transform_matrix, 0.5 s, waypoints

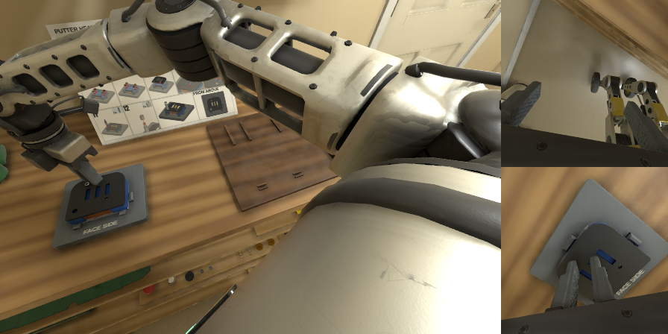R 529 18 70, 1 0 -100, -90 -44 0, 17. L 310 342 224, 0 0 -100, -7 -100 0, 110. Base. Head -44 51. Camera 95 -52 430, 46 -43 -78, -69 -72 0
right matrix: 0.442 -0.897 0.006 0.529 -0.897 -0.442 -0.003 0.018 0.005 -0.004 -1.000 0.070; gripper: 0.017
left matrix: 0.998 -0.069 -0.001 0.310 -0.069 -0.998 0.001 0.342 -0.002 -0.001 -1.000 0.224; gripper: 0.110
base: 0.000 0.000 0.000
head: -0.762 0.890

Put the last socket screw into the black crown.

right matrix: 0.734 -0.679 0.002 0.469 -0.679 -0.734 -0.002 -0.067 0.003 0.000 -1.000 0.070; gripper: 0.021
left matrix: 0.998 -0.069 -0.001 0.310 -0.069 -0.998 0.002 0.341 -0.002 -0.001 -1.000 0.224
head: -0.759 0.889
